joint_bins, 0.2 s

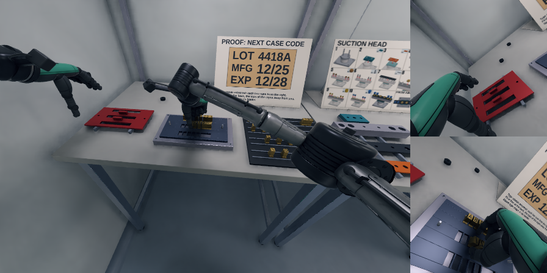R joints 86 9 -69 76 35 -92 69, 636 20 39, 0 0 -100, 98 -21 0, 16, tips 15 25 124, 15 68 125, 6 43 71, -10 40 63, -21 39 58. L joints 86 73 -58 103 71 -59 22, 612 332 151, 24 -4 -97, -96 15 -24, 96, tips 15 12 123, 21 -106 124, 4 -106 125, -13 -107 122, -28 -104 102. Torso joints 180. Base. Camera 180 -4 373, 74 -4 -67, -5 -100 1

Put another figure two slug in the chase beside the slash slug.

130 128 130 128 129 126 126 41 128 128 128 128 128 128 128 128 129 128 128 128 128 128 128 128 128 128 128 128 128 128 255 128 128 128 128 128 128 128 128 128 128 128 128 128 128 128 128 128 128 128
